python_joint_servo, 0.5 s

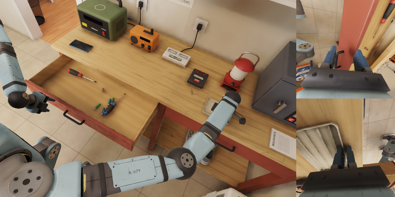R joints 74 49 -72 39 79 -86 -100, 717 -687 158, 0 0 -100, -100 2 0, 11. L joints 87 24 -122 141 36 -89 36, 338 113 123, 50 0 -87, 87 0 50, 50. Torso joints 256. Camera 115 -524 948, 54 21 -82, 48 -87 9
right.servo_j([1.298, 0.859, -1.251, 0.685, 1.372, -1.504, -1.750])
right.gripper.move(0.011)
left.servo_j([1.521, 0.423, -2.127, 2.467, 0.634, -1.559, 0.636])
left.gripper.move(0.050)
torso.move(0.256)

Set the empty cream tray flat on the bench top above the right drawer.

right.servo_j([1.318, 0.893, -1.241, 0.749, 1.367, -1.544, -1.722])
right.gripper.move(0.041)
left.servo_j([1.521, 0.423, -2.127, 2.468, 0.634, -1.561, 0.637])
